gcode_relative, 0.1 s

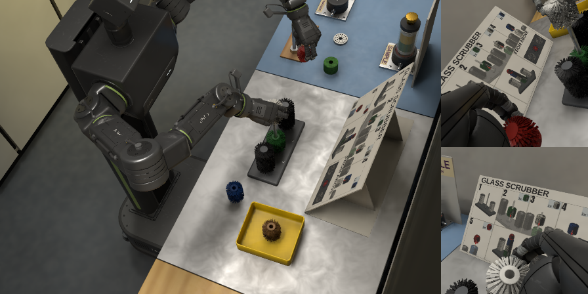R 466 41 225, 0 54 -84, 100 0 0, 46, tips 13 8 104, 20 67 105, 5 67 105, -8 36 47, -18 35 43. L 468 277 202, 0 0 -100, -80 60 0, 34, tips 13 -14 104, 19 -61 105, 6 -61 105, -9 -36 47, -18 -35 42. Base. Camera 889 -799 1555, -32 43 -84, 90 42 -13

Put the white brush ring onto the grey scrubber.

T1 G91 G1 X-0.3 Y-0.3 Z-2.3 A0.0 B0.0 C0.0 S31.7
T2 G91 G1 X0.0 Y0.0 Z0.0 A0.0 B0.0 C0.0 S19.1
